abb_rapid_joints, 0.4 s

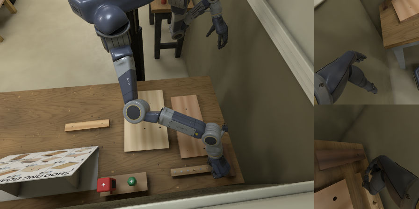R joints 26 63 -64 51 28 -61 25, 703 -267 32, -2 -21 -98, 100 -6 0, 0, tips 17 35 106, 19 54 107, 6 43 74, -10 40 65, -21 39 59. L joints 107 22 -53 131 59 -112 -31, 292 342 122, 0 0 -100, -96 29 0, 96, tips 15 12 123, 21 -106 124, 4 -106 125, -13 -107 122, -28 -104 102. Torso joints 605. Base. Camera 546 -508 819, -29 36 -89, 75 66 2
T_ROB_R: MoveAbsJ [25.8,63.3,-64.2,50.5,28.0,-61.0,24.5], vmax, fine, tool0;
T_ROB_R: g_MoveTo 0.0;
T_ROB_R: Set_thumb [17.2,34.9,105.8];
T_ROB_R: Set_index [18.9,53.9,107.4];
T_ROB_R: Set_middle [6.3,43.3,73.6];
T_ROB_R: Set_ring [-9.8,39.9,65.2];
T_ROB_R: Set_little [-21.4,38.9,59.2];
T_ROB_L: MoveAbsJ [107.2,22.3,-52.8,131.2,59.3,-112.5,-31.1], vmax, fine, tool0;
T_ROB_L: g_MoveTo 96.0;
T_ROB_L: Set_thumb [15.0,12.0,123.1];
T_ROB_L: Set_index [21.1,-105.7,124.2];
T_ROB_L: Set_middle [4.0,-106.2,125.3];
T_ROB_L: Set_ring [-12.6,-106.9,121.5];
T_ROB_L: Set_little [-28.2,-104.4,102.2];
Set_torso [605.4];
Set_base [0.0,0.0,0.0];

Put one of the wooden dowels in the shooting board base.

T_ROB_R: MoveAbsJ [27.1,65.6,-65.1,53.5,30.1,-64.1,24.8], vmax, fine, tool0;
T_ROB_R: Set_thumb [18.2,39.9,103.8];
T_ROB_R: Set_index [19.6,50.4,104.9];
T_ROB_R: Set_middle [6.4,43.4,69.0];
T_ROB_R: Set_ring [-9.8,39.9,60.8];
T_ROB_R: Set_little [-20.1,40.0,54.5];
T_ROB_L: MoveAbsJ [107.0,22.5,-52.6,131.3,59.5,-112.5,-30.9], vmax, fine, tool0;
